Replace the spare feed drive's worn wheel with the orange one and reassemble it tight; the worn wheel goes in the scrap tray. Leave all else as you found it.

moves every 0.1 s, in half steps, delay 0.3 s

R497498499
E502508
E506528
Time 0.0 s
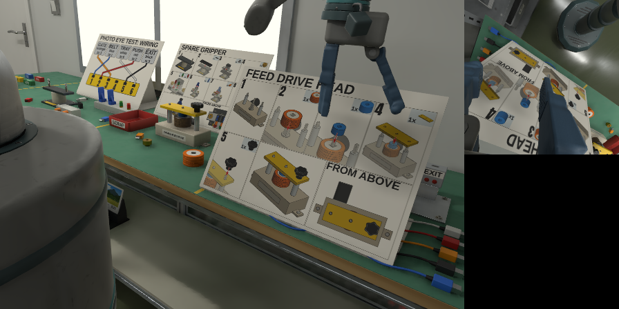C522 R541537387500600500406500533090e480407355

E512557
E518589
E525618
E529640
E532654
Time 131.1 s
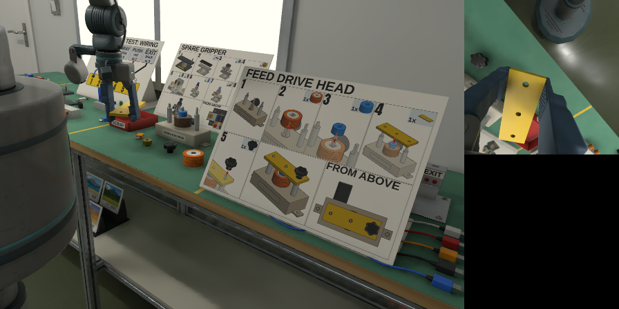C522 R422573477500600500400500509052e413418450

R459512486502526499500
R460512488502528499500
R460512490501528502500
R463518490501526502500
R466528491500524500500
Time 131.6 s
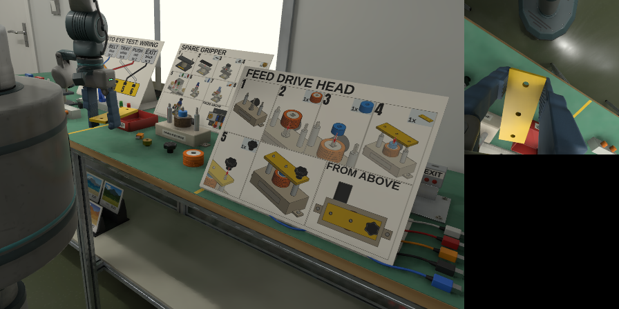C522 R410578475500600500406500533052e406421454

R474538492500518500500
R482546495502512499500
R489542495
R495532496
R499516498
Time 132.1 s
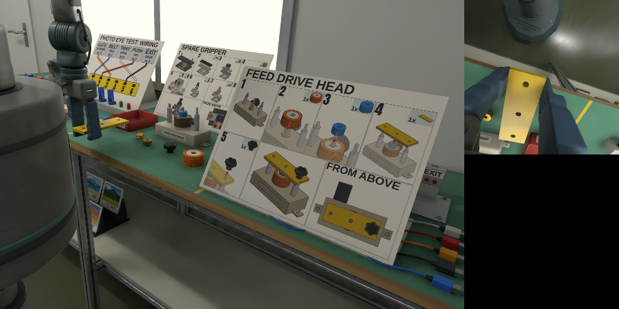C522 R399586472500600500417500556052e399427460

hold
hold
hold
hold
hold
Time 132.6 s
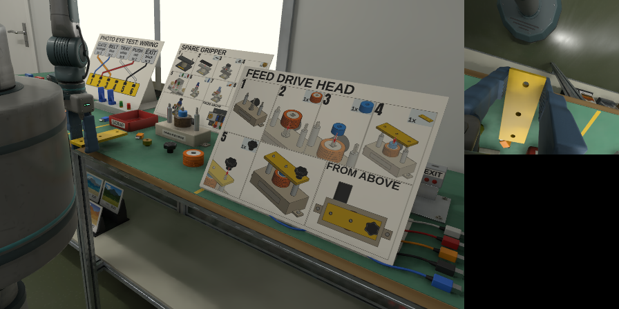C522 R398593472500600500419500558052e398434465

R500498497
R502498496
R503498498500502500500
hold
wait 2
R500498497
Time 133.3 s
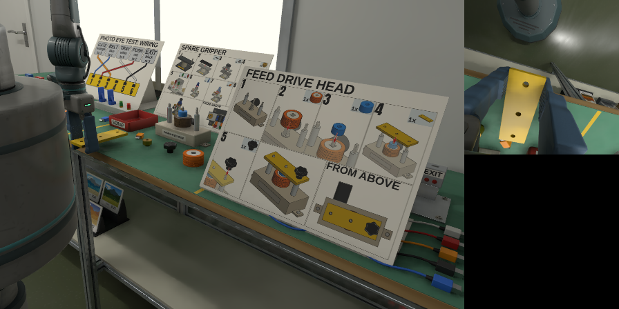C522 R398593472500600500419500558052e398434465

R500502497
R500506497
R499508498
R499508498
R499506496
R499504496
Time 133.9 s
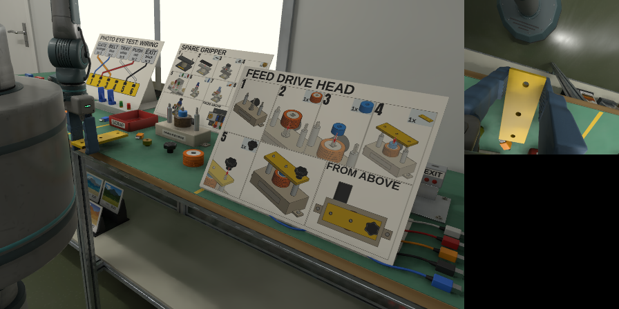C522 R398595472500600500419500559052e398435466

R500504497
R500506497
R502504499
hold
R500498500
